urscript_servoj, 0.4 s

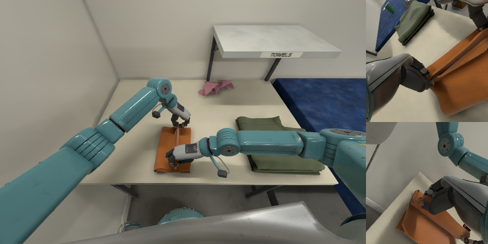R joints 54 46 -86 120 61 -23 -12, 335 -7 55, 6 37 -93, 15 92 38, 3, tips 15 40 122, 22 58 125, 5 58 125. L joints 62 -2 -54 59 60 -82 -50, 508 -39 56, 2 21 -98, 10 97 21, 4, tips 16 -38 124, 20 -56 124, 4 -58 124. Torso joints 311. Base. Head -8 52. Camera 142 -10 559, 61 -8 -79, -14 -99 0
servoj([0.9441, 0.7999, -1.4986, 2.0942, 1.0706, -0.4088, -0.2162]) # right
rq_move(248) # right
set_thumb([0.015, 0.040, 0.122]) # right
set_index([0.022, 0.058, 0.125]) # right
set_middle([0.005, 0.058, 0.125]) # right
servoj([1.0881, -0.0364, -0.9364, 1.0276, 1.0489, -1.4306, -0.8810]) # left
rq_move(245) # left
set_thumb([0.016, -0.038, 0.124]) # left
set_index([0.020, -0.056, 0.124]) # left
set_middle([0.004, -0.058, 0.124]) # left
set_torso([0.311])
set_base([0.000, 0.000, 0.0000])
set_head([-0.1385, 0.9089])

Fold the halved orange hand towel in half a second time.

servoj([0.9475, 0.8265, -1.5290, 2.0865, 1.1166, -0.3529, -0.2759]) # right
rq_move(255) # right
set_thumb([0.016, 0.051, 0.118]) # right
set_index([0.021, 0.047, 0.121]) # right
set_middle([0.005, 0.054, 0.123]) # right
servoj([1.1121, -0.0549, -0.9915, 0.9843, 1.0723, -1.3972, -0.8703]) # left
rq_move(255) # left
set_thumb([0.017, -0.054, 0.118]) # left
set_index([0.020, -0.046, 0.121]) # left
set_middle([0.004, -0.053, 0.122]) # left
set_base([0.000, 0.000, -0.0002])
